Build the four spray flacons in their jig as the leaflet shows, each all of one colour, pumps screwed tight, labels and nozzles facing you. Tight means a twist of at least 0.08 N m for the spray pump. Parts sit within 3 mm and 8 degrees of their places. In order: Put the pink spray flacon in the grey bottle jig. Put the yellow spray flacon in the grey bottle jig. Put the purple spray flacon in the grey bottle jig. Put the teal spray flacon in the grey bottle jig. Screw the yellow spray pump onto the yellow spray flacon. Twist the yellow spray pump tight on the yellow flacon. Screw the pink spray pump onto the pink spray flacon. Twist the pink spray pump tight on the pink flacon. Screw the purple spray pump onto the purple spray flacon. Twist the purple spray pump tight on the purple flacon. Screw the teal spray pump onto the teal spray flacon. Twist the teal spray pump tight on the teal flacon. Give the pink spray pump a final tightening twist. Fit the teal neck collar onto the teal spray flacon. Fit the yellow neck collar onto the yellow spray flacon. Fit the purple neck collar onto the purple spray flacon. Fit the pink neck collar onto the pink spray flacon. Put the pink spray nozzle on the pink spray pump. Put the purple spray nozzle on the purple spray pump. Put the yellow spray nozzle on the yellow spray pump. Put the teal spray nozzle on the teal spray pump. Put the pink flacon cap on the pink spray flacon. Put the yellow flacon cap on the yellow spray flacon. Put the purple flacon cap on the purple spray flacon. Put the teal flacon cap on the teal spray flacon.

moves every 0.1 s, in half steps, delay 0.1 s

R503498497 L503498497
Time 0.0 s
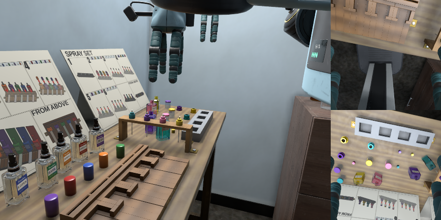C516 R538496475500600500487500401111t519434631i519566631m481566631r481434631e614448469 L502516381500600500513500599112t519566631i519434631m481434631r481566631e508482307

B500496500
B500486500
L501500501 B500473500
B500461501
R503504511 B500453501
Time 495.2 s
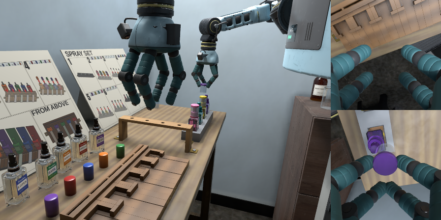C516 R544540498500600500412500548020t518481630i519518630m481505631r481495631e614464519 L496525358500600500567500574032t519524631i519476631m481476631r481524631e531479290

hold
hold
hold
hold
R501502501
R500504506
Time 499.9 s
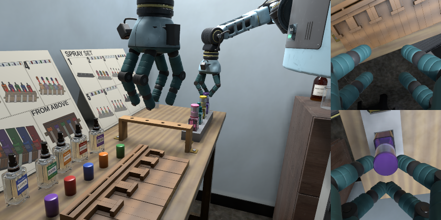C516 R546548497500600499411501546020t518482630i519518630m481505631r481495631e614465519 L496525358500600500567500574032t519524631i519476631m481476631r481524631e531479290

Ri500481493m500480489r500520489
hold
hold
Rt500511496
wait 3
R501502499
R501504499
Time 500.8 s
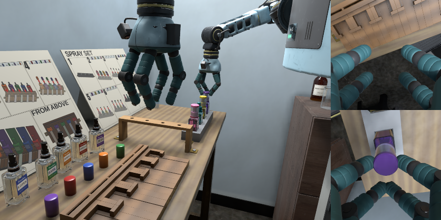C516 R546547497501600500411501546020t518482630i519518631m481505631r481495631e614465519 L496525358500600500567500574032t519524631i519476631m481476631r481524631e531479290

R500506497
R500506497
hold
hold
hold
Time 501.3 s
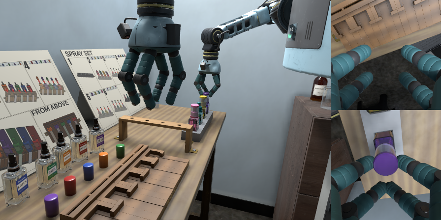C516 R546548497500600500411501546020t518482630i519518631m481505631r481495631e613465519 L496525358500600500567500574032t519524631i519476631m481476631r481524631e531478290

hold
R503500500m500481489r500519489
R503502500
hold
Rt500511497
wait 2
Rt500506498i500491497m500490495r500510495
Rt500501500i500501500m500501500r500501500
Rt500498500i500503500m500502500r500498500
Rt500496500i500504500m500504500r500496500
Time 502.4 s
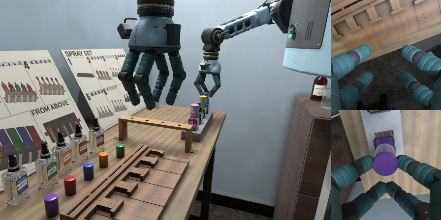C516 R546549497500600499411501546022t518481630i519519631m481506631r481494631e613465519 L496525358500600500567500574032t519524631i519476631m481476631r481524631e531479290

Rt500489500i500510500m500515500r500484500
Rt500488500i500510500m500519500r500481500
Rt500493501i500504501r500484500
Rt500501500i500501500
Rt500504500i500499500
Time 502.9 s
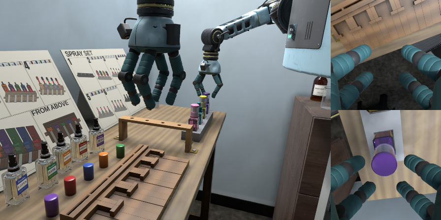C516 R546549497501600500411501546043t518469631i519528631m481523632r481477632e613465519 L496525358500600500568500574032t519524631i519476631m481476631r481524631e531479290

Rt500504500i500499500
hold
hold
hold
R501488499
R499476501
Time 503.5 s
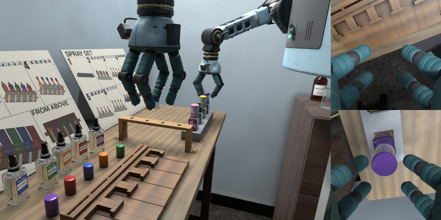C516 R546549497501600500411501546038t518473631i519527631m481527631r481473631e613465519 L496525358500600500567500574032t519524631i519476631m481476631r481524631e531479290

R486460509500506500500
R470454521500514500500
R444464540500526500500
R420482557500536500500
R405496567500544500500
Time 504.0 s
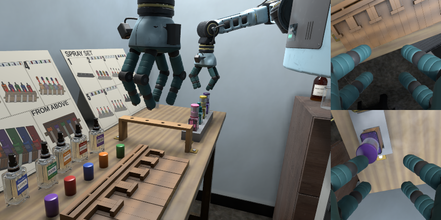C516 R540542501501600499416501554038t518473631i519527631m481527631r481473631e612466520 L496525358500600500567500574032t519524631i519476631m481476631r481524631e531479290

R398500572501546501500
R400502573501548501500
R402500573501548501500
R404500572501548501500
R402502573504548501500e406550487
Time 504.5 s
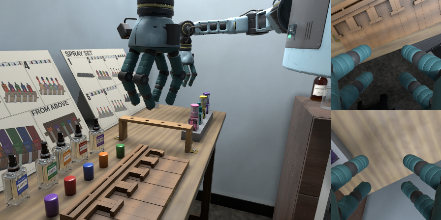C516 R519542517501600498438502578037t518473631i519527631m481527631r481473631e597478522 L496525358500600500568500574032t519524631i519476631m481476631r481524631e531478290

R401502575504548501500
R404508575504546501500
R423524562504538501500
R444546546503528503500
R468564525503516503500
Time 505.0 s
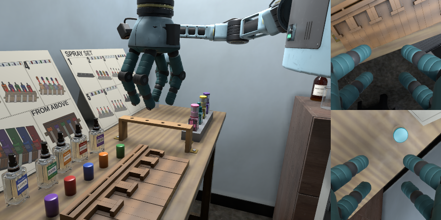C516 R501544531501600498465502594037t518473631i519527631m481527631r481473631e577487518 L496525358500600500568500574032t519524631i519476631m481476631r481524631e531478290

R486574509503508503500
R497568503
R501554501
R503534500
hold
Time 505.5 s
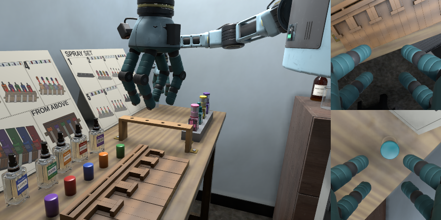C516 R497557534500600499470502595037t518473631i519527631m481527631r481473631e571492515 L496525358500600500567500574032t519524631i519476631m481476631r481524631e531478290

hold
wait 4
R501496499
hold
hold
hold
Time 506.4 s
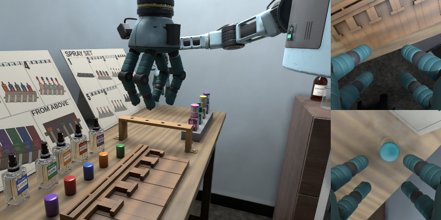C516 R498559534500600499470501595037t518473631i519527631m481527631r481473631e571493515 L496525358500600500567500574032t519524631i519476631m481476631r481524631e531478290

R501502501
R502510504
R502520504
R500528503
R500530500
R501530499
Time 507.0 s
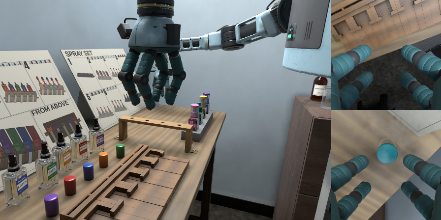C516 R498561535500600499470501595037t518473631i519527631m481527631r481473631e570494514 L496525358500600500567500574032t519524631i519476631m481476631r481524631e531478290

R503526500
R503520500
R503512500
hold
hold
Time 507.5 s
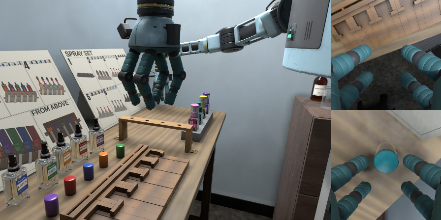C516 R497567535500600499470501595037t518473631i519527631m481527631r481473631e569496513 L496525358500600500567500574032t519524631i519476631m481476631r481524631e531478290

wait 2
Rt500504500i500495500m500494500r500506500
hold
Rt500504500i500495500m500494500r500506500
Rt500504500i500495500m500494500r500506500
Rt500504500i500495500m500494500r500506500
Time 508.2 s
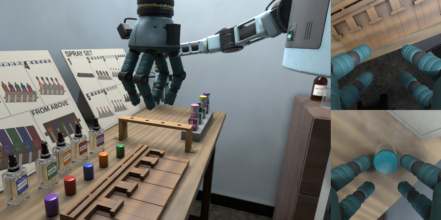C516 R497567535500600499470501595029t518477631i519523631m481522631r481479631e569496513 L496525358500600500567500574032t519524631i519476631m481476631r481524631e531478290

Rt500504500i500495500m500494500r500506500
Rt500499500i500499500m500494500r500506500
Rt500499500m500494500r500506500
Rm500494500r500506500
Rm500494500r500506500
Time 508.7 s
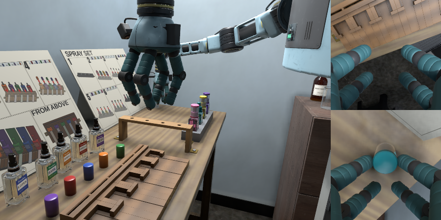C516 R497567535500600499470501595025t518479631i519520632m481514631r481487631e569496513 L496525358500600500567500574032t519524631i519476631m481476631r481524631e531478290

Rm500494500r500506500
Rm500494500r500506500
Rt500503499i500494498m500496498r500504498
Rt500508498i500487496m500490495r500510495
Rt500512496i500481493m500484491r500516491
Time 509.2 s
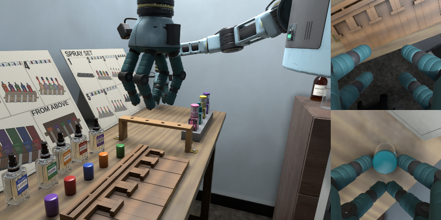C516 R497567535500600499470501595024t518479631i519519631m481507632r481493632e569496513 L496525358500600500567500574032t519524631i519476631m481476631r481524631e531478290

Rm500484491r500516491
Rt500512496i500482493m500484491r500516491
hold
hold
R501492499
R503484497
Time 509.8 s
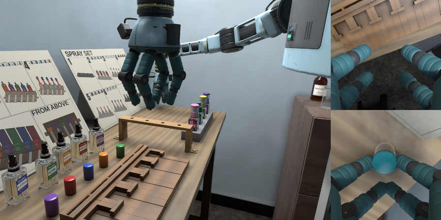C516 R497567535500600499470501595020t518481630i519517631m481506630r481495630e569496513 L496525358500600500567500574032t519524631i519476631m481476631r481524631e531478290

R504466496
R508448491
R516434474500492500500
R526430454500482500500
R535438429500470500500
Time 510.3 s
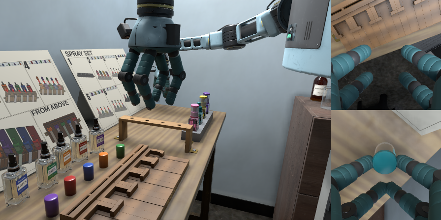C516 R499559533500600499468500595020t518481630i519517631m481506630r481495630e572493515 L496525358500600500567500574032t519524631i519476631m481476631r481524631e531478290

R540450412500462500500
R543462401499456499500
R544466396499454499500
R545466395499452499500
R547464396499452499500
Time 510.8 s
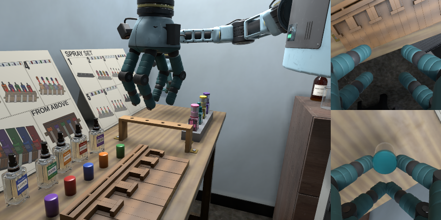C516 R506549515499600500443499582020t518481630i519517631m481506630r481495630e582488519 L496525358500600500567500574032t519524631i519476631m481476631r481524631e531478290

R548462395497452497500
R548462395497452497500
R548464395499454499500
R547466393499454499500
R547474393499458499500
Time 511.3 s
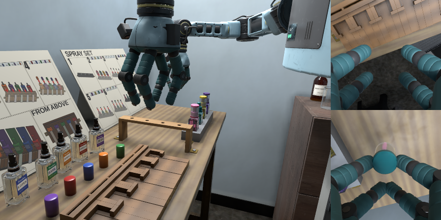C516 R515542494499600500419499559020t518481630i519517631m481506630r481495630e587485521 L496525358500600500567500574032t519524631i519476631m481476631r481524631e531478290

R545480392499462499500
R547490393499466499500
R551496397499472499500
R559502410499478499500
R562504427499484499500
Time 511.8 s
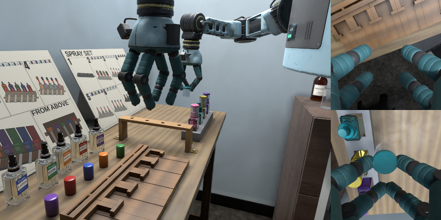C516 R524539472500600500407499538020t518481630i519517631m481506630r481495630e585486520 L496525358500600500567500574032t519524631i519476631m481476631r481524631e531478290

R559504448
R548504466
R532502480499498499500
hold
hold
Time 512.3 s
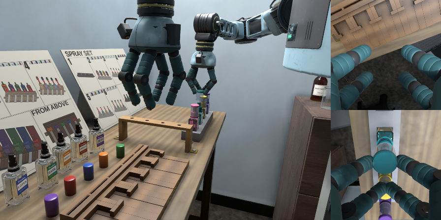C516 R534540463500600500405500532020t518481630i519517631m481506630r481495630e585487520 L496525358500600500567500574032t519524631i519476631m481476631r481524631e531478290

hold
hold
R499502501
R497506503
R497512503
R499516501
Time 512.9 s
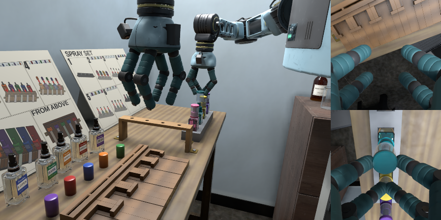C516 R534540463500600500405500532020t518481630i519517631m481506630r481495630e585487520 L496525358500600500568500574032t519524631i519476631m481476631r481524631e531478290

R500518500
R500516500
R503514500
R503512500
hold
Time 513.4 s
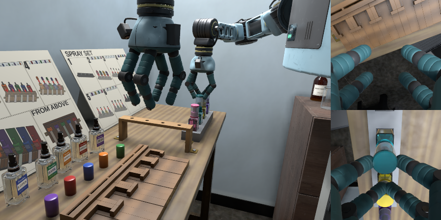C516 R533544463500600500405500532020t518481630i519517631m481506630r481495630e585488520 L496525358500600500567500574032t519524631i519476631m481476631r481524631e531478290

hold
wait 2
R501504499
R503506500
R501508499
R500508500
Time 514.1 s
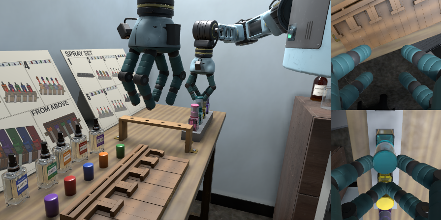C516 R533545463500600500405500532020t518481630i519517631m481506630r481495630e585489520 L496525358500600500567500574032t519524631i519476631m481476631r481524631e531478290

R500508500
R500506500
R501504499
hold
hold
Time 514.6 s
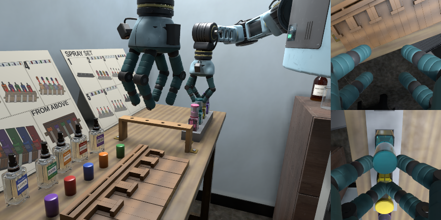C516 R533547463500600500405500532020t518481630i519517631m481506630r481495630e585489520 L496525358500600500567500574032t519524631i519476631m481476631r481524631e531478290

hold
R503502500t500517494i500474488m500477486r500523486
R503506500t500520492i500469484m500473482r500527482
R503508500r500527481
R501510499i500469483m500473481r500527481
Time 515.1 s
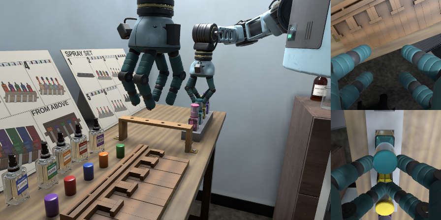C516 R533548463500600500405500532019t518481630i519517631m481505630r481495630e585489520 L496525358500600500567500574032t519524631i519476631m481476631r481524631e531478290

R501510499t500520491
R501510499
R500510500
R500512500
R500512500
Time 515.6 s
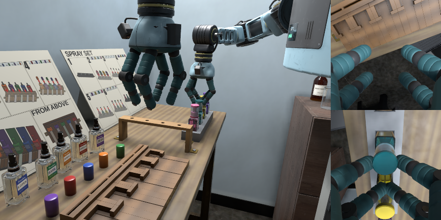C516 R533549463500600499405500532019t518481630i519517631m481505630r481495630e585490520 L496525358500600500568500574032t519524631i519476631m481476631r481524631e531478290

R500514500
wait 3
R503508500t500518493i500473486m500476484r500524484
R503502500t500516494i500475488m500478486r500522486
R503498500t501515496i500477490m500479488r500521488
R503494500t501514496i500478491m500480489r500520489
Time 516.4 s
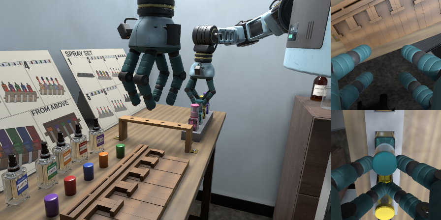C516 R533549463500600499405500532019t518481630i519517630m481505630r481495630e585490520 L496525358500600500568500574032t519524631i519476631m481476631r481524631e531479290

R503492500m500481489r500519489
R503488500i500479491
Rt500513496i500479491m500482490r500518490
hold
hold
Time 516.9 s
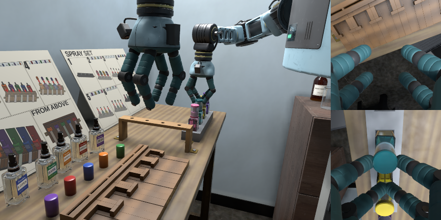C516 R533547463500600500405500532020t519481630i519517631m481505630r481495630e585489520 L496525358500600500567500574032t519524631i519476631m481476631r481524631e531478290

hold
R501502499
R500504500
R501508499
R503508500
Ri501480492m500483491r500517491
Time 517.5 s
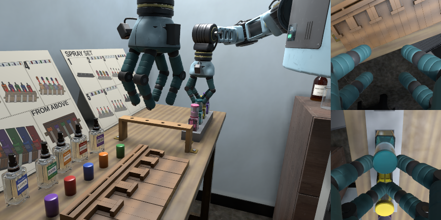C516 R533548463500600500405500532020t519481630i519517631m481505630r481495630e585489520 L496525358500600500567500574032t519524631i519476631m481476631r481524631e531478290

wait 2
Rt500509497i501485494m500487493r500513493
Rt500503499i500495498m500495498r500505498
Rt500499500i500501500m500501500r500499500
Rt500497500i500503500m500503500r500497500
Rt500495500i500505500m500505500r500495500
Rt500487500i500512500m500519500r500480500
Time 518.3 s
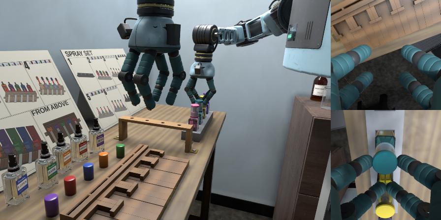C516 R533549463500600500405500532025t519478630i519520631m481508631r481492631e585489520 L496525358500600500568500574032t519524631i519476631m481476631r481524631e531478290

Rt500490500i500509500m500519500
Rt500497500i500505500m500515500r500485500
Rt500503501
Rr500497500
Rt500502500r500498500
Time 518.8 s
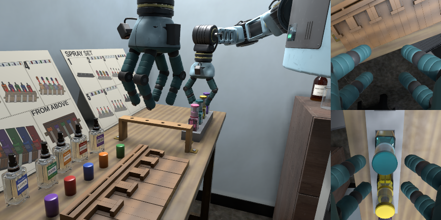C516 R533549463500600500405500532041t519471631i519529631m481527631r481473631e585490520 L496525358500600500567500574032t519524631i519476631m481476631r481524631e531478290

Rm500501500
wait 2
R501490499t500488500i500511500m500512500r500488500
R501478499t500476500i500523500m500524500r500476500
R501464499t500466500i500534500m500534500r500466500
R501454499500498500500t500473500i500528500m500528500r500471500
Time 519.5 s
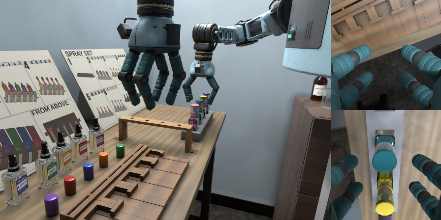C516 R533547463500600500405500532070t519456632i519542632m481542632r481458632e585489520 L496525358500600500567500574032t519524631i519476631m481476631r481524631e531478290

R502448489500486500500i500518499m500518499r500482499
R505446477500474500500i500508499
R507450466501462499500e464500491
R507456460501456499500
R507460457500452500500m500501500
